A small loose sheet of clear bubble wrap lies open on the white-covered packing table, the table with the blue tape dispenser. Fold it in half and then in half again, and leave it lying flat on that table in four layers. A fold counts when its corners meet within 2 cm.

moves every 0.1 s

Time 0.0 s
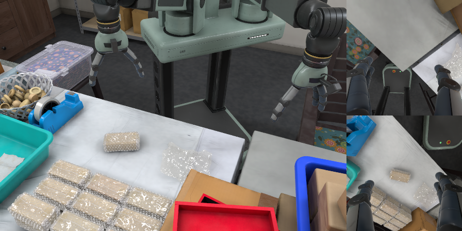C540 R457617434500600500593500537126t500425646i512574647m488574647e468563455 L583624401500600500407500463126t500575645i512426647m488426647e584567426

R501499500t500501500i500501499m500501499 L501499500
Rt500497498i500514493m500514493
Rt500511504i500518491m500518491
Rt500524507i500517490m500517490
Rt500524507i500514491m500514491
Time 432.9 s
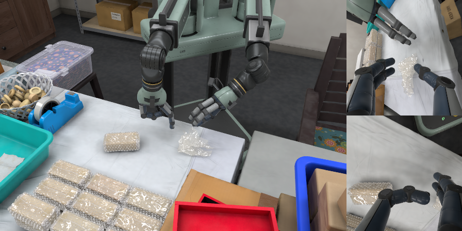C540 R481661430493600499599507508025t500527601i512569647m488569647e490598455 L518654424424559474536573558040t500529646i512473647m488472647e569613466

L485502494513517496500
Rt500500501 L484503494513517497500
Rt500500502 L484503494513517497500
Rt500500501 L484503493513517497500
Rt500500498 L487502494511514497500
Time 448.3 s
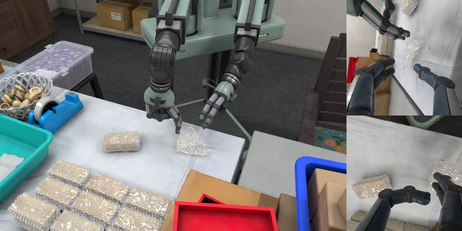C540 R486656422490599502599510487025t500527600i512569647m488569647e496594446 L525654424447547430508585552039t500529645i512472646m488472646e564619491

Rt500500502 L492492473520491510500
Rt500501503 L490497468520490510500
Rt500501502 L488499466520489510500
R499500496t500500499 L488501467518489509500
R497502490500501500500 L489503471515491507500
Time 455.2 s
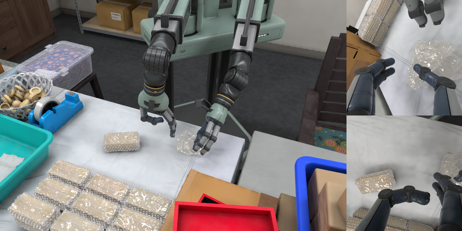C540 R482656418489599501599511487026t500526601i512569647m488569646e492594442 L519664405450561438483563576039t500528644i512472646m488472646e556621466

Rt500501501
L500503501
L500502501t500515503
L500500501
L500499501
L499499501
Rt500500501 L499499501t500512501
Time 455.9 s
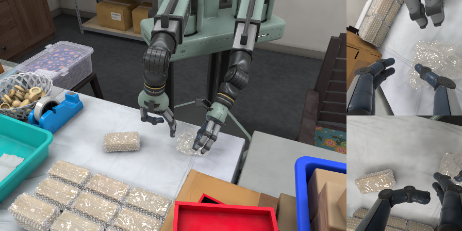C540 R482656418489599501599511487025t500527601i512569647m488569646e492594442 L519663405450561439483563576042t500532646i512472646m488472646e556620466

Rt500500502 L499498501t500510501
Rt500500501 L499498501
Rt500499498 L500497501t500507501
Rt500499497 L500495501t500505501
L500494501t500503500
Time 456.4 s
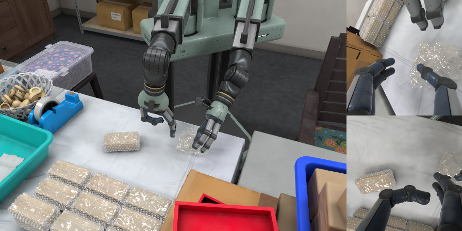C540 R482656418489599502599511487026t500526600i512569647m488569646e492594442 L519662406450561439483562576047t500536647i512472646m488472646e556619466

L500493500t500501500
L500492500t500498500
Rt500500501 L500492500t500496499
L500492500t500494499
L500491501t500494499
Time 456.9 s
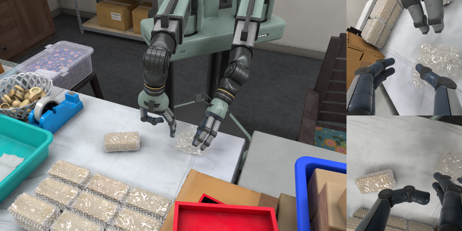C540 R482656418489599502599511487026t500526601i512569647m488569646e492594442 L518659406450561439483562576043t500532646i512472646m488472646e556616466

L501489501
L502486502
L502484503
L502483503
L501487502
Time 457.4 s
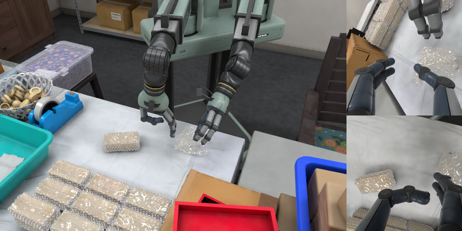C540 R482656418489599502599511487026t500526601i512569647m488569646e492594442 L519654407450561439483563576040t500529646i512472646m488472646e556612467

Rt500500501
Rt500501501
Rt500501501
Rt500501501
Rt500500501
Rt500472533i500488500m500488500 L503498505497502499500
Rt500440543 L507497514491505496500
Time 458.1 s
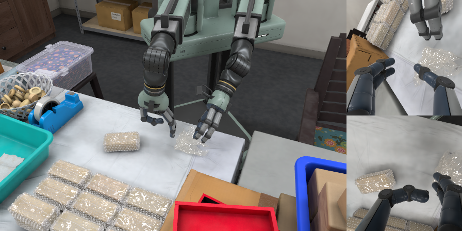C540 R482656418489599502599511487026t500523611i512566647m488566647e492594442 L519653407450561439484563576040t500529646i512472646m488472646e557611468

Ri500488500m500488500 L510496522486508494500
Rt500454514i500489500m500488500 L512496527483509493500
Rt500464503i500488500m500488500 L512497528482509492500
Rt500478499i500488500m500488500 L512499527481509492500
R506499497499499496500t500499498i500488500m500488500 L511504526482509491500
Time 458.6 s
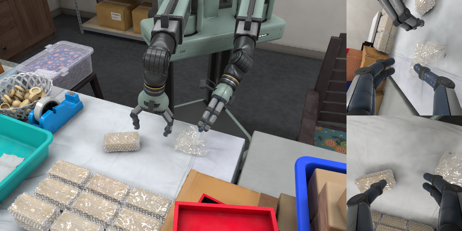C540 R482656418489599502599511487079t500450646i512547647m488546647e492594442 L523651416448552432499579561040t500529646i512472646m488472646e562614481

R516497491498498489500t500511499i500488500m500488500 L511508524482508491500
R526496486498497483500t500512500i500488500m500488500 L510512524483507490500
R531495483498497479500t500511500i500495500m500495500 L510514523483507490500
R533495481498496477500t500504500i500495500m500495500 L508512519486505491500
R534495481498496476500t500505500 L506508512491503494500
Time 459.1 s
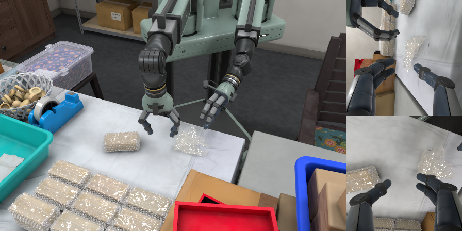C540 R491655413510599499599490491052t500464646i512534647m488533647e490593438 L526656426447542426515590541040t500529646i512472646m488472646e566621493

R532496482498495477500
R527497484499492479500t500510498i500492498m500493498
R520498487501488481500t500503499i500497499m500497499
R513500489502484484500t500499500i500501500m500501500
R508501491503482486500t500497501
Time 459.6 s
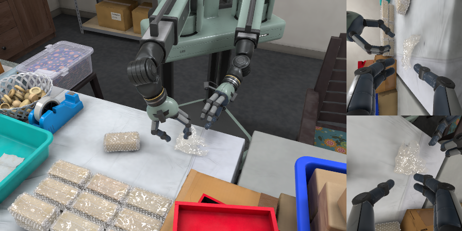C540 R502654407538593503593462503041t500470645i512528646m488528646e484596430 L527657427447541425518591537040t500529646i512472646m488472646e566623495

R506502493503481487500
R505502493503480488500
R504502493504480488500
R504502493504479488500
R504502493504479488500
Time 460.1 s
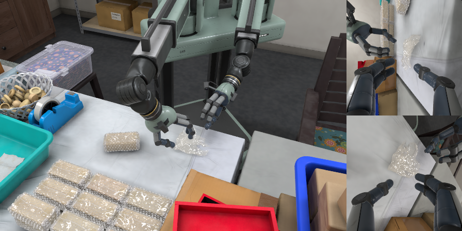C540 R504655405550584519581446525045t500468645i512530646m488530646e480601417 L527657427447541425518591537040t500529646i512472646m488472646e566623495

R505501493504479488500
R506501493504480489500
R506502493503481489500
R507504494502484491500
R508507496501488493500
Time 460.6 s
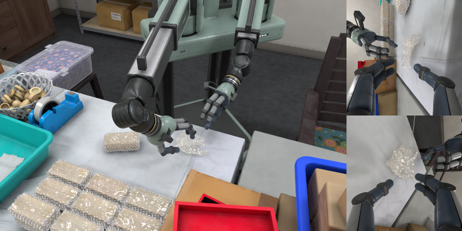C540 R506656402555575538562434542045t500468645i512530646m488530646e478607404 L527657427447541426518591537040t500529646i512472646m488472646e566622495

R510509497501493496500
R511510499501496498500
R512511499501497499500
R510510499
hold
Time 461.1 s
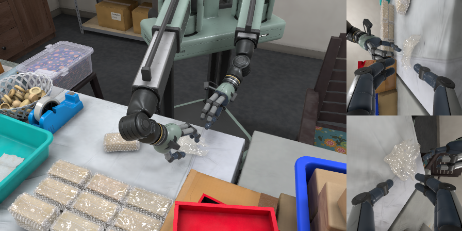C540 R510660402554572543556431545045t500468645i512530646m488530646e482612400 L527657427447541426518591537040t500529646i512472646m488472646e566623495

R504502500500499500500
hold
hold
hold
R500499500
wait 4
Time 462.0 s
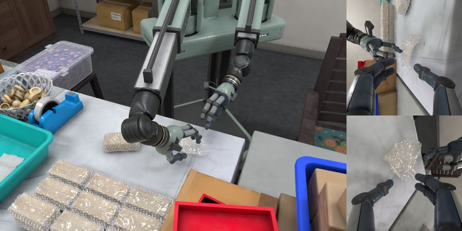C540 R511661401554572543556431546045t500468645i512530646m488530646e483613399 L527657427447541426518591537040t500529646i512472646m488472646e566623495

R504501503t500505500i500496500m500496500 L507498495501502500500
R508503506501499500500 L515498489503503500500
R512505508501499499500t500505500i500496500m500496500 L521497485504504500500
R513505509501499499500t500504500i500496500m500496500 L524497483504505500500
R512504509501499499500t500506498i500496499m500496499 L525497483504505500500
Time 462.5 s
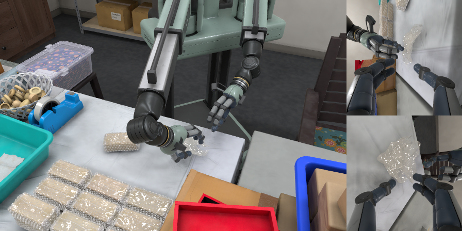C540 R514662404554571545555430546034t500474645i512525646m488525646e485614401 L533656422444543430520590540040t500529646i512472646m488472646e571621490

R510503509t500501500i500498500m500498500 L525497483504505500500
R508501508t500507498i500495499m500495499 L525497483504505500500
R507500508t500498501i500501501m500501501 L523497484504504500500
R507499508t500498501i500501501m500501501 L517497488503503500500
R507500509
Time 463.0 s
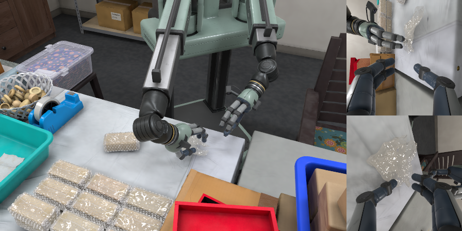C540 R518663407554571545554429545031t500476645i512524647m488524647e488615404 L542655416440547435522588543040t500529646i512472646m488472646e580619480

R506500509
R506500509
R506499509
R506499509
R506499509
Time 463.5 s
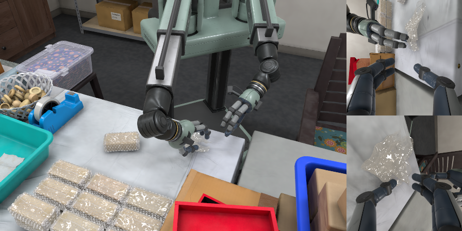C540 R520663411554571545554429546031t500475645i512524647m488524647e490615407 L542655416439547436522587543040t500529646i512472646m488472646e581619479

R506499508
R506499508
R506499508
hold
hold
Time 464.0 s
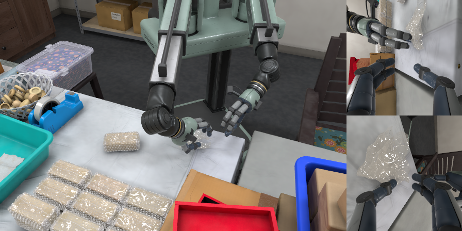C540 R522663414554571545554429545031t500475645i512524647m488524647e492615410 L542655416439547436522587543040t500529646i512472646m488472646e581619479

hold
hold
R502501503t500497500i500502500m500502500 L504499500501500500500
R503502504 L507498499502500499500
R503503504i500502500m500502500 L510497498
R502504503501500500500 L510496498502500498500
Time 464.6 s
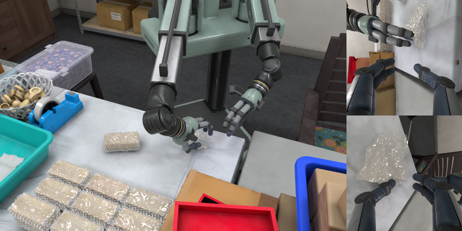C540 R523664415554571545554429545035t500473645i512526647m488526647e492616411 L544655416440549437523587545040t500529646i512472646m488472646e582618479

R501505502501500499500 L508497499
R501505501501501499500
R500504499502506498500t500498501 L502499500
R498502498503512497500t500496501
R497501496503516495500
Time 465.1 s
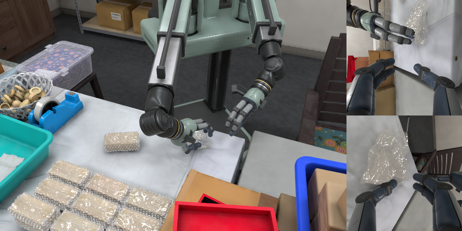C540 R522665414559568543556427540032t500477644i512526647m488526647e491618412 L546654416441550437524586545040t500529646i512472646m488472646e583617478

R496501496503519495500t500494502
R496501495503520495500t500492502
R495500494503520495500t500491502
R495500494502520495500t500490502
R495500494502520495500t500490502
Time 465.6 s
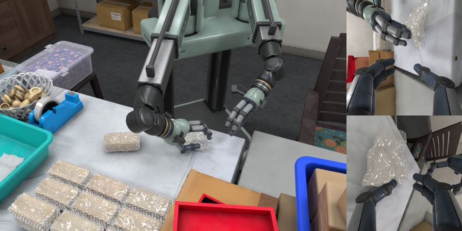C540 R521665412573562528558422522033t500476645i512526647m488526647e483620418 L546654416441550437524586545040t500529646i512472646m488472646e583617478

R495501495501520495500t500489502
R495501495501520496500t500489502
R495501495500521498500t500488502
R495501495500521499500t500488502
R495501495500521500500t500487502
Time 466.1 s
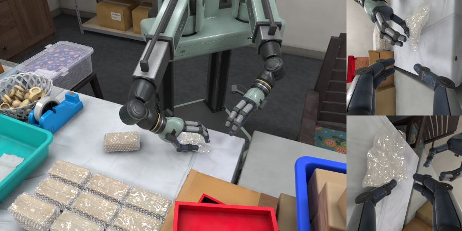C540 R520664410580559507559419505034t500475645i512526647m488526647e478622428 L546654416440550437524586545040t500529646i512472646m488472646e583617478

R495501495500521500500
R495502495500521500500t500487503
R495502494500521500500t500486503
R495502494500521500500t500486502
R495502494499520500500
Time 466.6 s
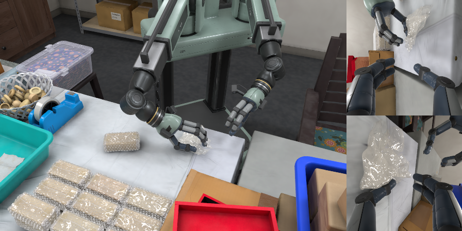C540 R518664407579559485558419488035t500474645i512526647m488526647e477621439 L546654416440550437524586545040t500529646i512472646m488472646e583617478

R496502496499514500500t500486502
Rt500486502
Rt500486502
Rt500486502
hold
Rt500486502
R500502499500500501500t500485502
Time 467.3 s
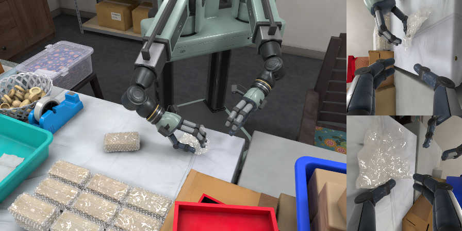C540 R517664407578559477556419483036t500473645i512526647m488526647e477621444 L546654416440550437524586545040t500529646i512472646m488472646e583617478

R499499498
R499497498500499502500
R498495497501498502500
R497494495501495503500t500488501
R495492491501490506500t500490501
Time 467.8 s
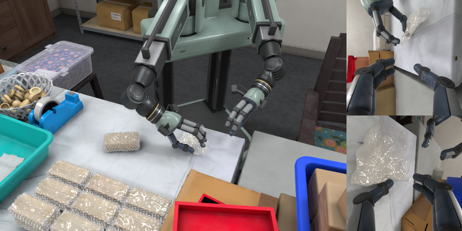C540 R517662406577560479558420484042t500467646i512526647m488526647e477619442 L546654416441550437524586545040t500529646i512472646m488472646e583617478

R495492489501485507500t500493500
R495493489501481508500t500497500
R497494492500479507500t500501500
R498497495500478505500t500504500
R500498498499477504500t500508499
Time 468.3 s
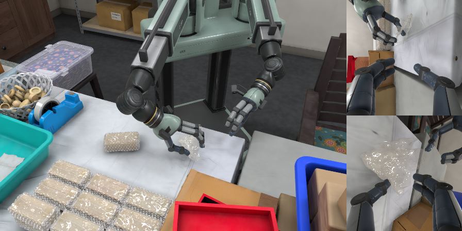C540 R515660403574568498568426499045t500464647i512526647m488526647e477614428 L546654416441550437524586545040t500529646i512472646m488472646e583617478

R501500500499477503500t500508499
R502500501499477503500t500506499
R502500501500477503500
R502499500500476503500t500502500
R502499500499476503500
